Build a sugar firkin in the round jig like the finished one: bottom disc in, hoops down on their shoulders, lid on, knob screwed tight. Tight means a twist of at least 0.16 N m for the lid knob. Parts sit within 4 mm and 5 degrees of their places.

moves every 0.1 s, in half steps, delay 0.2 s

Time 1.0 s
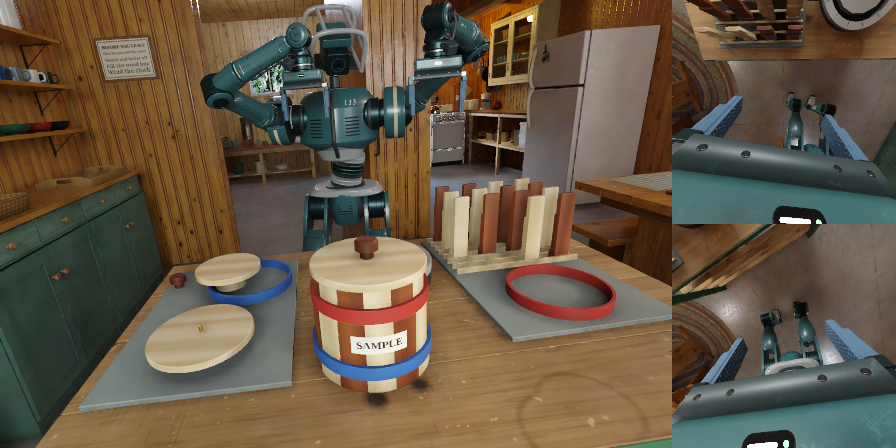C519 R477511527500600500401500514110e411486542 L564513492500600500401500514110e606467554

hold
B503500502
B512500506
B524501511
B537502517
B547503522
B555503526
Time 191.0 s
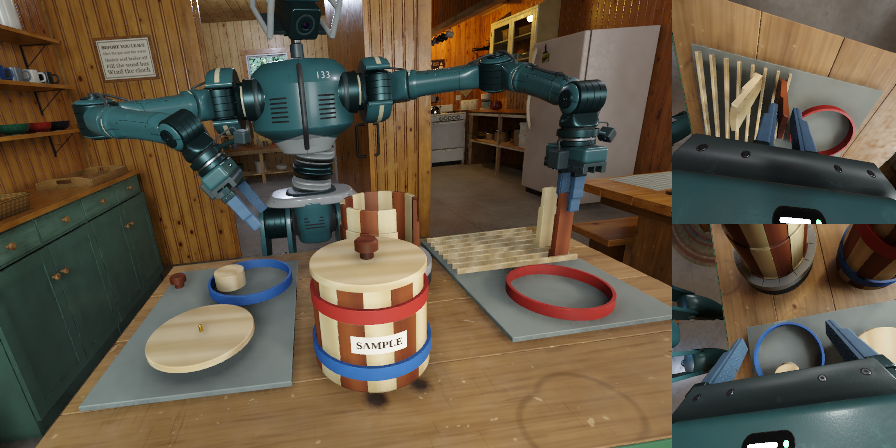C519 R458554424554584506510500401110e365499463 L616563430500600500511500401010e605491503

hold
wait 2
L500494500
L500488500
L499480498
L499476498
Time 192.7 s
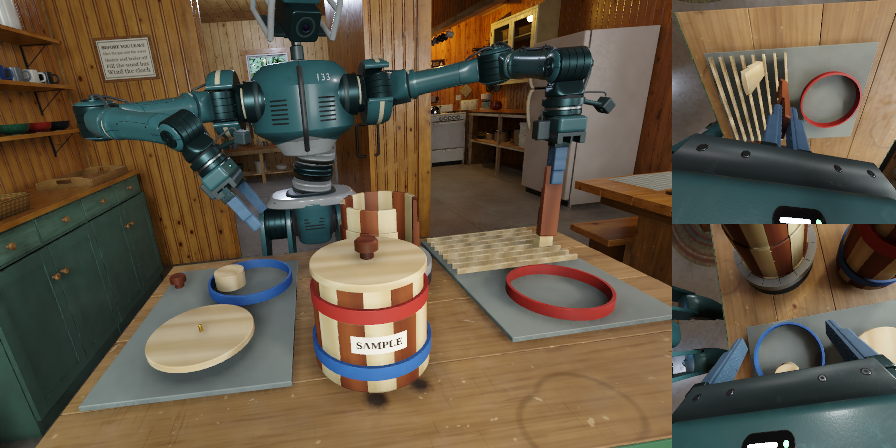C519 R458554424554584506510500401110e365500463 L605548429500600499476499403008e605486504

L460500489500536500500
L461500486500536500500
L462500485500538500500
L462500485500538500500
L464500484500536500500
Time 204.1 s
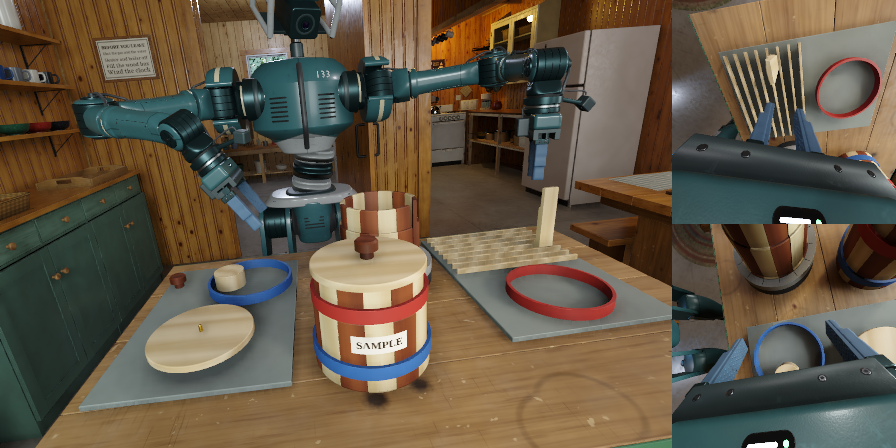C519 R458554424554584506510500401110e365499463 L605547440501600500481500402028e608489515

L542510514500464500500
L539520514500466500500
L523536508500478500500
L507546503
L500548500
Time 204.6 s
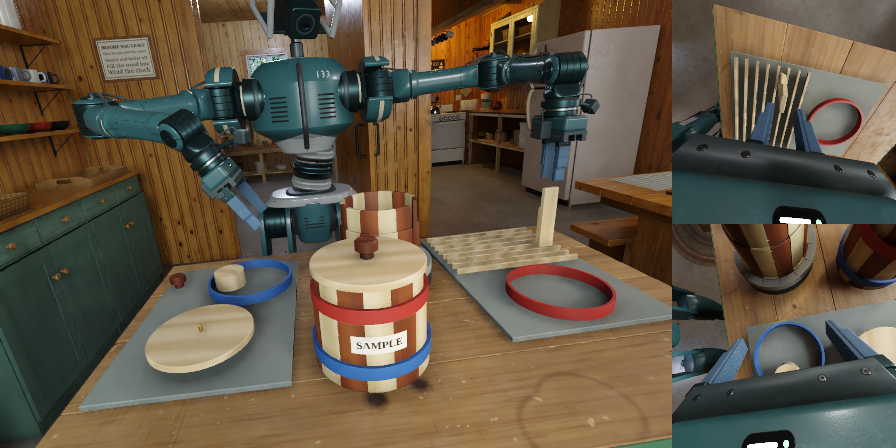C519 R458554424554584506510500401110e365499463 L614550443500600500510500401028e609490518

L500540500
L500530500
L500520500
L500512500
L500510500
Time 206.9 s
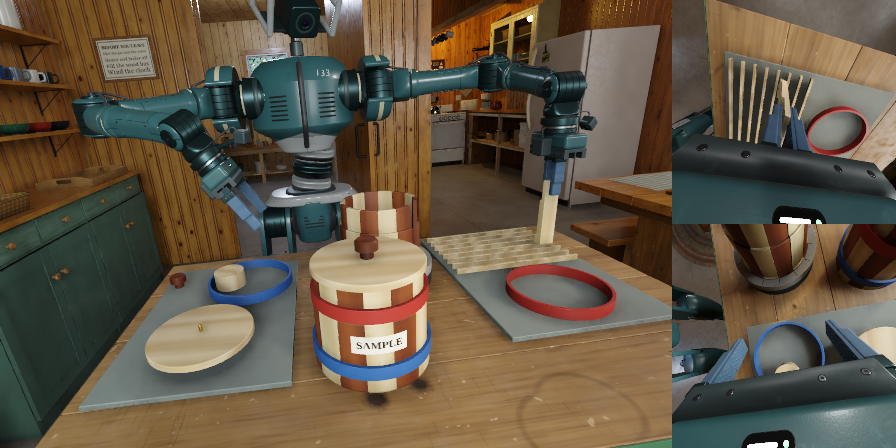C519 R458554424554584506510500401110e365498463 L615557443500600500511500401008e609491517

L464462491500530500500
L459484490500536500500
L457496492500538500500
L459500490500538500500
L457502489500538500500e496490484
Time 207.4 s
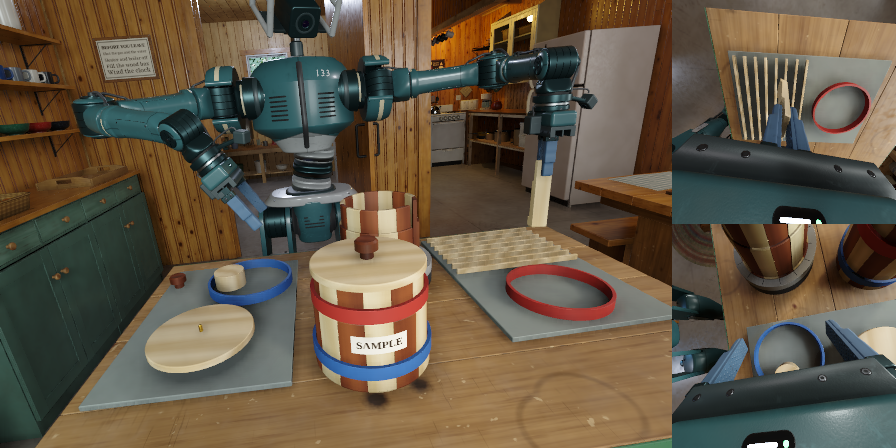C519 R458554424554584506510500401110e365498463 L606546441500600499486500401008e609489516

L457502489500538500500
L458500486500538500500
L459502485501538502500
L460502482501538502500
L459502480500538500500
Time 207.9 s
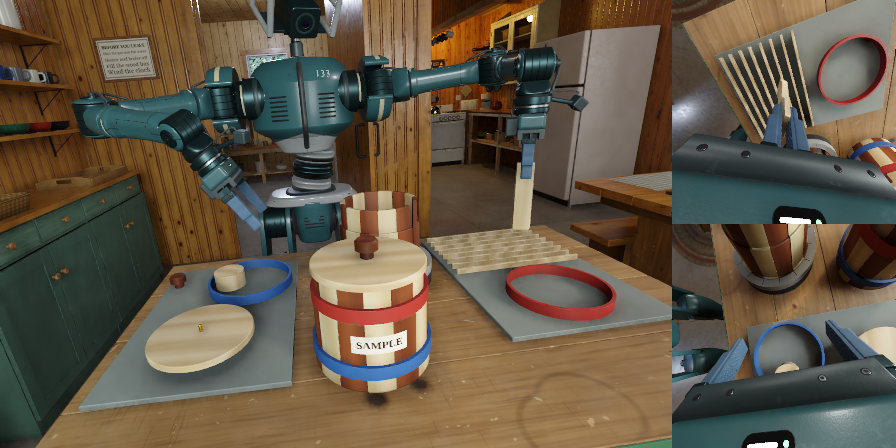C519 R458554424554584506510500401110e365498463 L596546438501600499456500410008e608488513

L458498479500538500500
L458498479500536500500e488486469
L459498480500536500500
L460498479500538500500
L459500480500538500500
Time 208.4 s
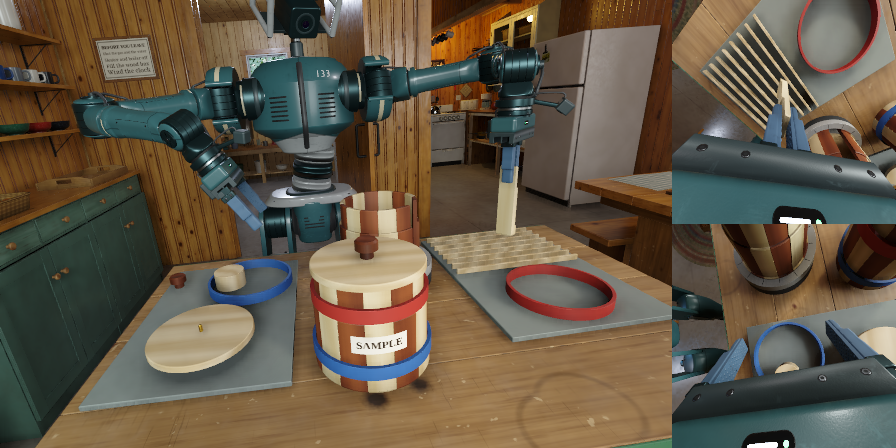C519 R458554424554584506510500401110e365499463 L585547433500600500428500431008e605486505

L459502480500538500500
L460502482500538500500
L460502482500538500500
L459500480500538500500
L459498480500538500500e481490470
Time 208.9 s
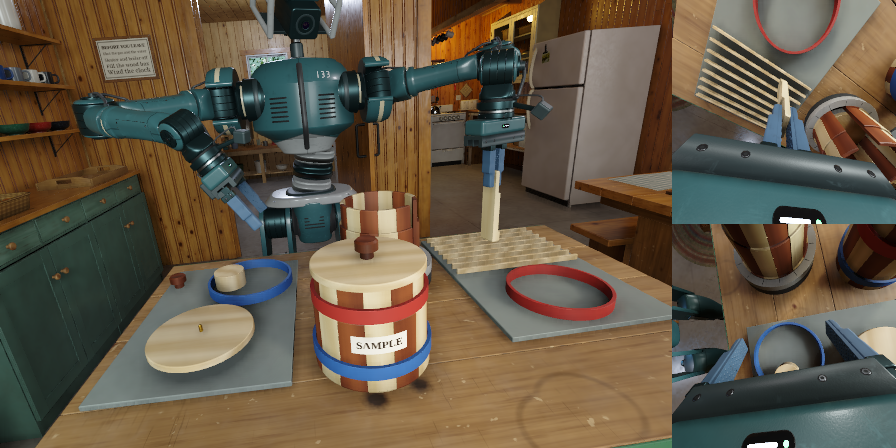C519 R458554424554584506510500401110e365499463 L573547427500600500407500464008e601484495

L459498480500536500500
L459498480500536500500
L458500479501538502500
L459502478500538500500
L459502478500538500500
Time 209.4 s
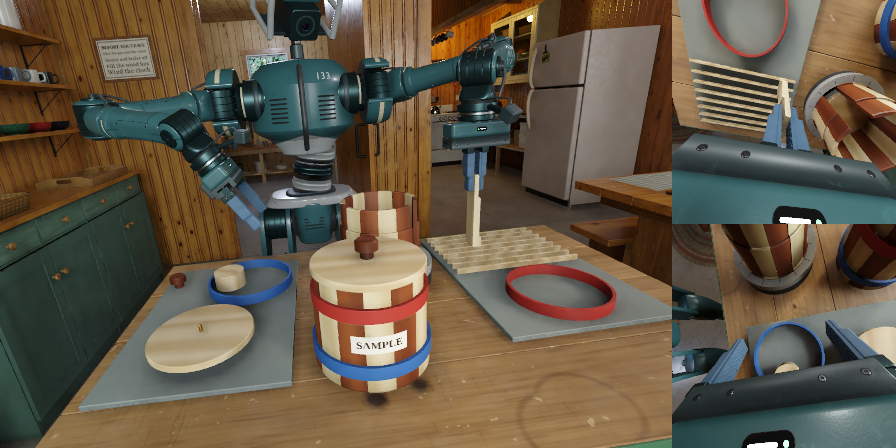C519 R458554424554584506510500401110e365499463 L563547422501600500400501495008e597483489

L460500479498538501500
L460498482498538501500
L460500482500538500500e475494472
L457500482500538500500
L457502484500534500500
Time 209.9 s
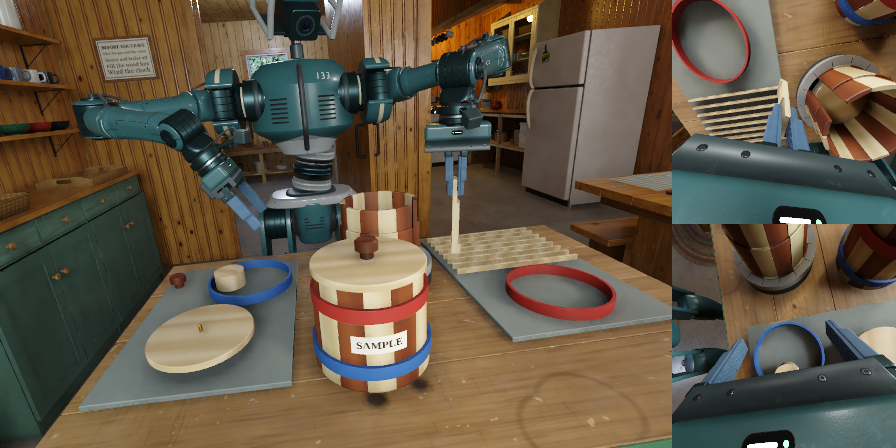C519 R458554424554584506510500401110e365499463 L552547417500600500405500530008e591483481

L459508498500524500500
L464512511500514500500
L470514517
L478512514
L483508510
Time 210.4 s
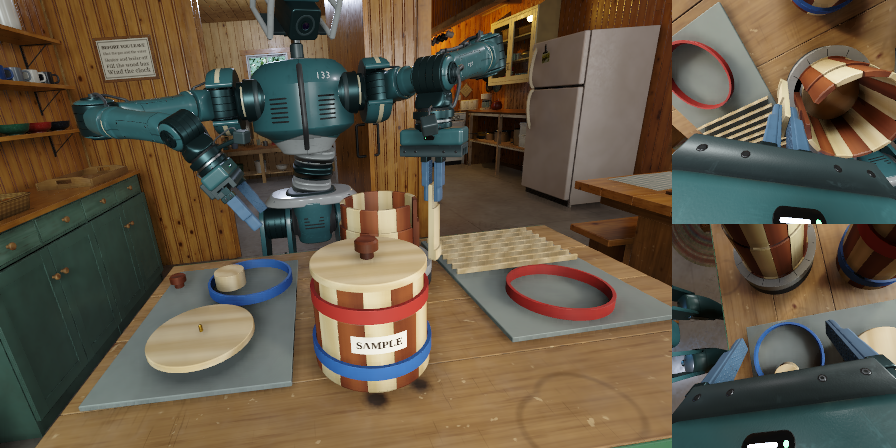C519 R458554424554584506510500401110e365499463 L541548415500600500416500554008e585483475

L486506508
L489504505
L491504504
hold
hold
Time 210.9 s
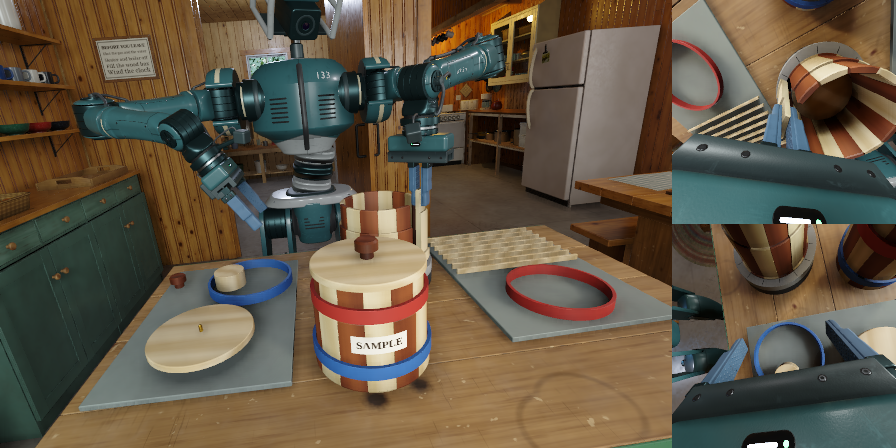C519 R458554424554584506510500401110e365499463 L536551418500600500416500554008e584484474

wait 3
L500500500
L498500501
L496500501
L494500502
L494500502
L495500504
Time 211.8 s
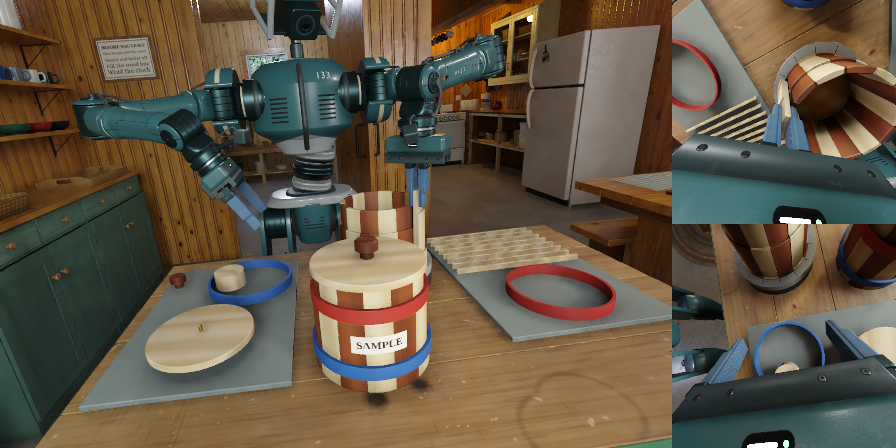C519 R458554424554584506510500401110e365499463 L535551418500600500416500554008e584484474

L495500504
L495502504
L494502502
L495502504
L497500502e497492500
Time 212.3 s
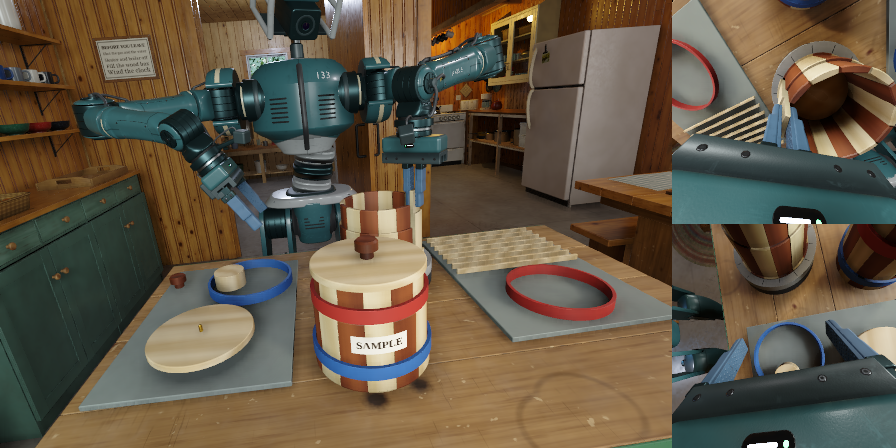C519 R458554424554584506510500401110e365499463 L534551419500600500416500554008e584484473

L497500502
hold
hold
hold
hold
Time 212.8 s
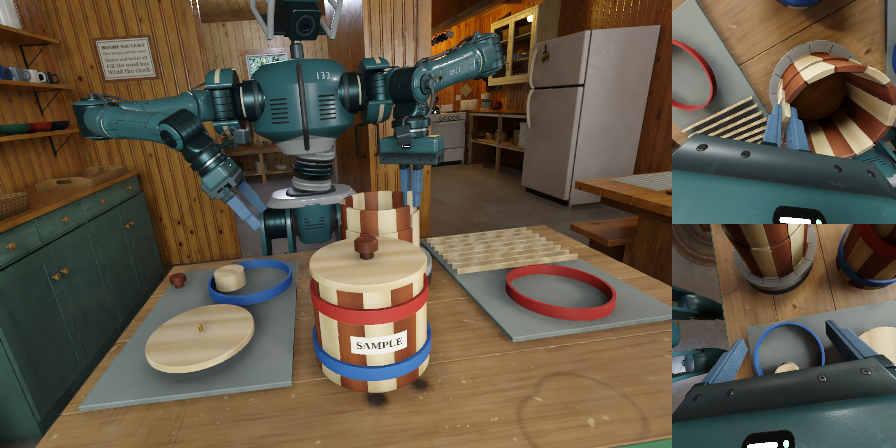C519 R458554424554584506510500401110e365499463 L533551419500600500416500554008e583483473

L500502500
hold
L498504501499500498500
L498506501
L500506500
L502508499
L500510500
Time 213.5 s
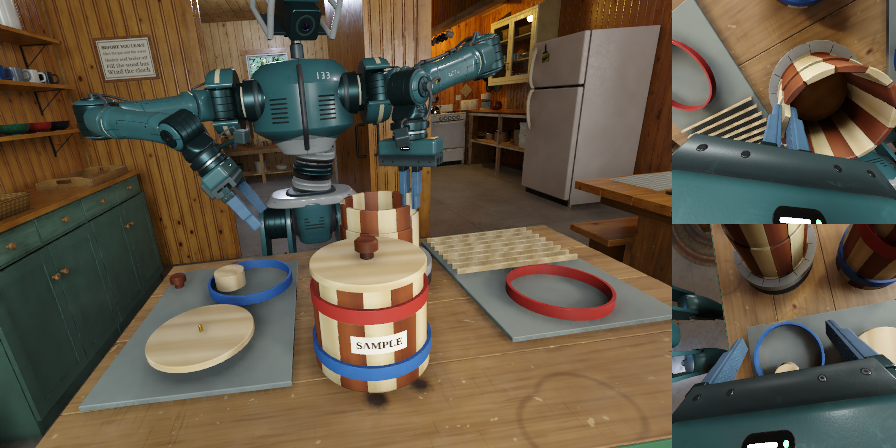C519 R458554424554584506510500401110e365499463 L532553419501600500416501554008e583483473

L500510500
L502512499
L502514499
L500512500
L500510500
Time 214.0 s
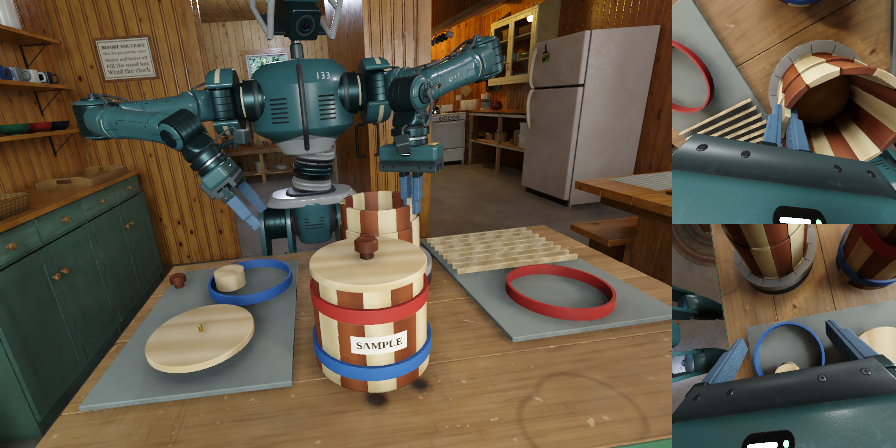C519 R458554424554584506510500401110e365499463 L533556419501600500416501554008e583485473

L500508500
L500506500
L498504501
hold
hold
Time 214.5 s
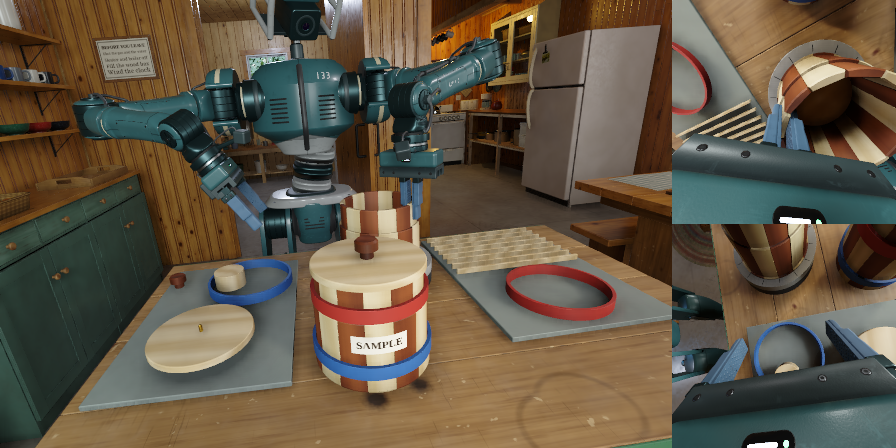C519 R458554424554584506510500401110e365499463 L533558419501600500416501554008e583486472

hold
L500500500500500500520
hold
hold
hold
hold
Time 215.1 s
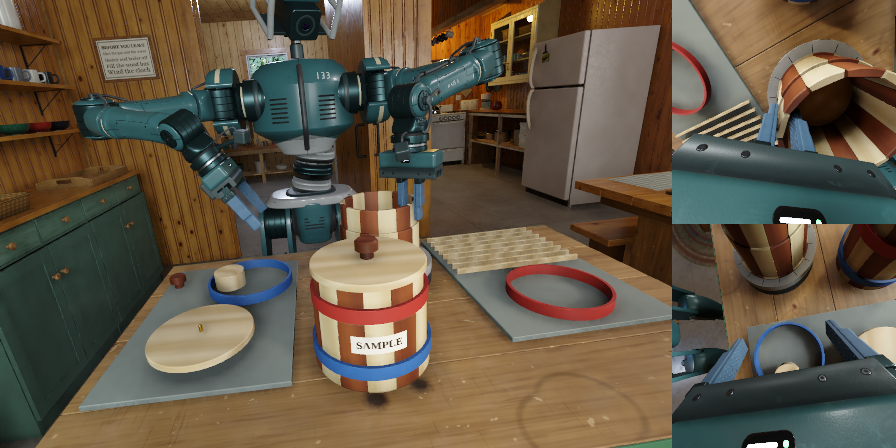C519 R458554424554584506510500401110e365499463 L532558419501600500416501554022e583486472

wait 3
R497502500500498500460 L500496500
R493504497500496500460 L500490500
R486506495500492500460 L500480500
R483506493498488501462 L500472500
R477510489498484501500 L500464500
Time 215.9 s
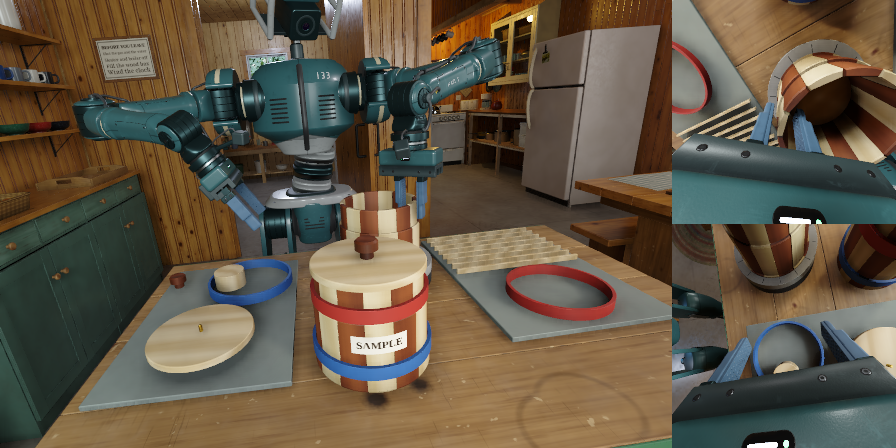C519 R457554424554584507513500401093e365499463 L532557419501600500416501554028e583486472

R475512486501482502500 L498460504500500500532
R472512485500482503500 L487454509498502501500
R472512485498480501500 L472454515496504505500e500474507
R471512484498480501500 L447470526493506507500
R471512484500480503500 L430488536490510507500
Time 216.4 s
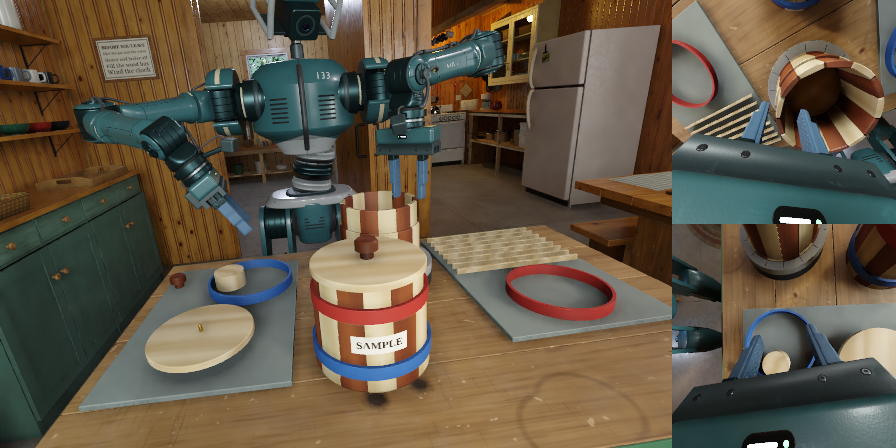C519 R449557420551585515530500404060e366501462 L530545421499600498417500555049e584480474

R471512484500480503500 L420498540489510508500
R471514484498480501500 L419500541488510511500
R469514485498480501500 L420498543488510511500
R469514485500480503500 L420498543488512511500e479490485
R469514485500480503500 L422496542488512511500
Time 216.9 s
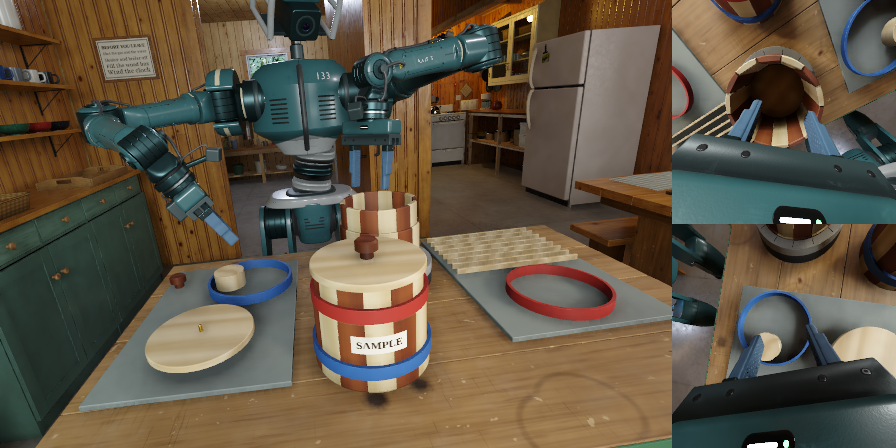C519 R442560416547585523545499411060e368503461 L511543431491599489421500562060e582479473

R469514485498480501500 L422496542490510510500
R469520485498480501500 L419504541490510510500
R469526485500480503500 L420514536488508511500
R471534487501482502500 L423532526488506514500e455512471
R475540486500484500500 L427548515488504514500
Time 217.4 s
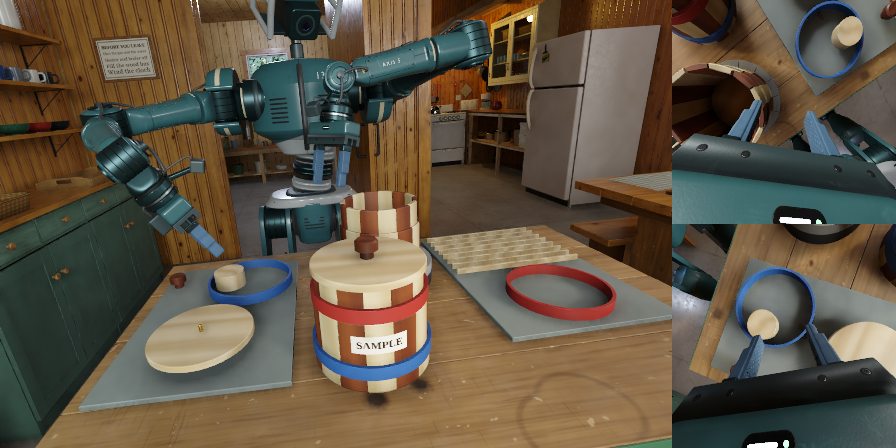C519 R433566412540586532563500422060e372505458 L488544443480596479428501569060e572478466

R480544490498488501500 L436562507489502513500
R487546492500492503500 L441568500489502513500
R492544496 L446572497488502511500
R498538497 L449574497488500511500
R499530498 L459578498490500510500
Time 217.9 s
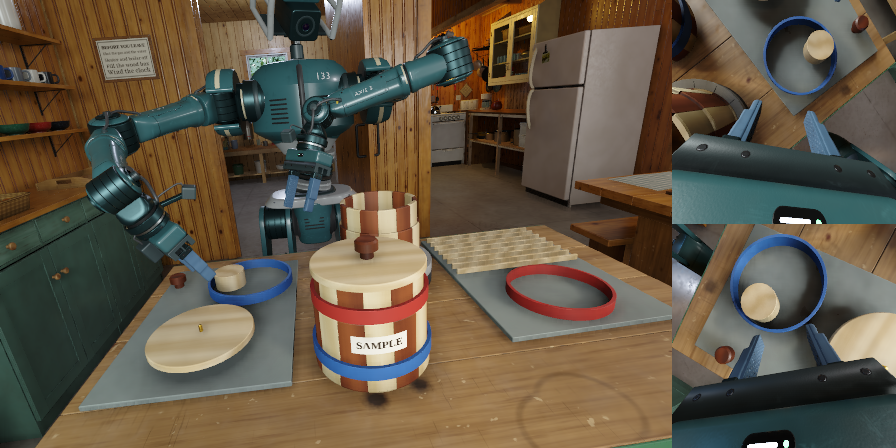C519 R429577410535586536570501429060e377510455 L470560444469590470430500571060e559489458

R500522500 L472582498493500507500e473566493
R501520502 L487576499
R501520502 L497566500
R500520500 L500552500
R500518500 L500538500
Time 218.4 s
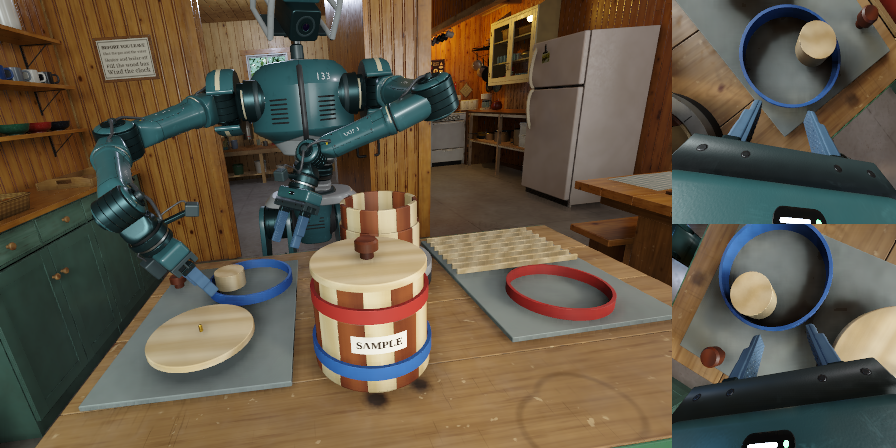C519 R429583410536586535570500429060e378512455 L464578444464587465430500571060e553502456

R500516500 L501528502
R500514500 L501522502
R500512500 L500518500
R500508500 L500512500
hold
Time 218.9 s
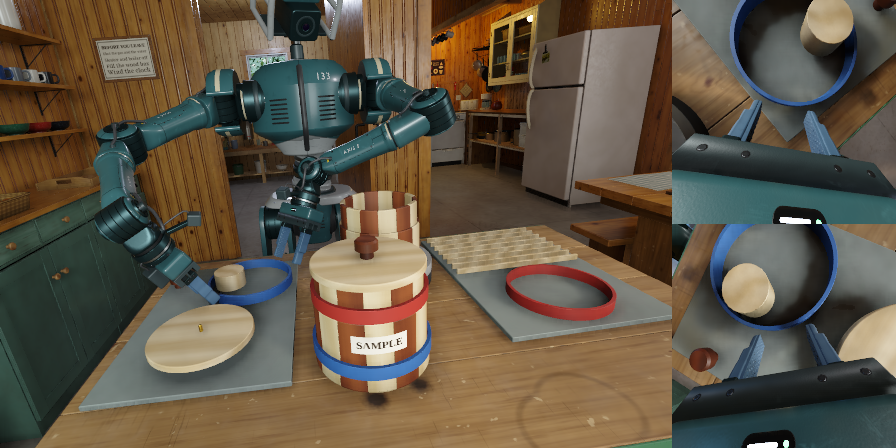C519 R429588410536587535570500429060e379515455 L464587445464587465430500571060e552510457

hold
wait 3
R501502502 L499502498e496496498
R502506503 L498506497
R504508505 L496508495
R506506505 L495506494
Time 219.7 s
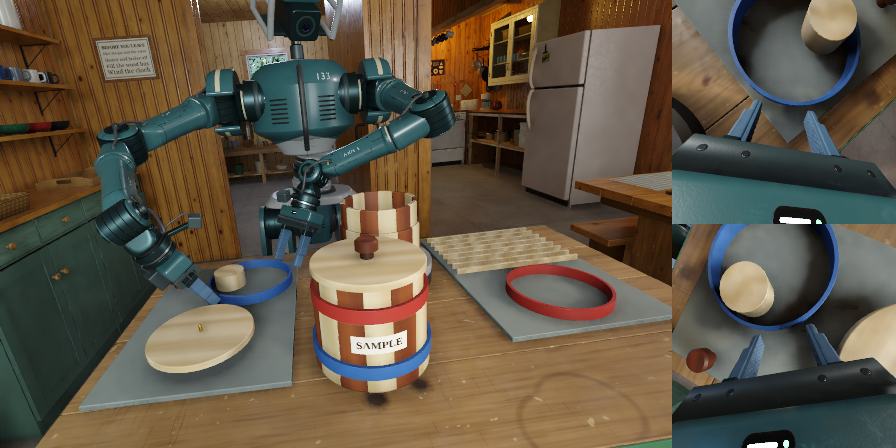C519 R429588410535587535570500429060e379515455 L464588445464587465430500571060e552511457

R506504505 L494504495
R505504504 L495502496
R504502502 L495502496
R505502504 L495500496
R506500505499498498500 L495498496
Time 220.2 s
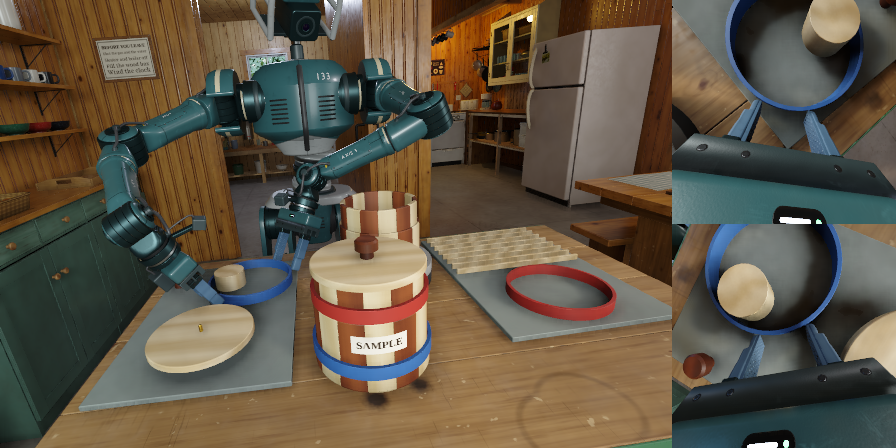C519 R430590411535587535570501429060e379516455 L462590443465587465430500571060e550512456

R507500507 L494498495498500501500
hold
hold
hold
hold
